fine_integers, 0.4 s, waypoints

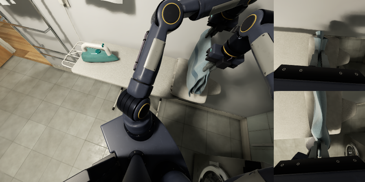R 432 188 1172, 0 13 -99, 70 -70 -9, 9. L 602 357 1171, 9 21 -97, 70 -71 -9, 8. Camera 3 57 1584, 20 39 -90, 89 -46 0
43178,18769,117165,-27938,-11498,-734,854,60158,35670,117114,-27553,-11178,-2377,750

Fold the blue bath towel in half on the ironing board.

38719,22346,116851,-27926,-11567,-750,480,55897,39142,116847,-27739,-11274,-2563,473
